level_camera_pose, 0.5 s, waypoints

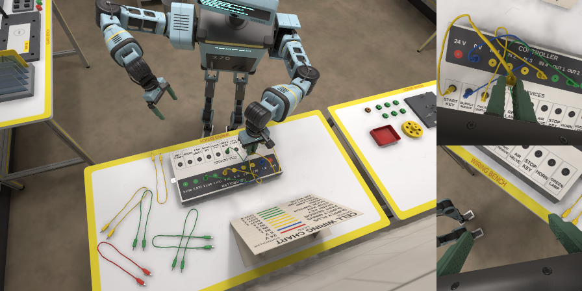R -167 842 627, 44 88 -17, -37 0 -93, 110. L 193 843 420, 7 98 -19, -94 0 -34, 12. Base. Camera 1056, 6 88 46, 100 -7 0
R458711407544588483463500407110 L548711355507598481406500466012 B500500500

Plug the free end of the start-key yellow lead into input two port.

L548711354507598480405500468000
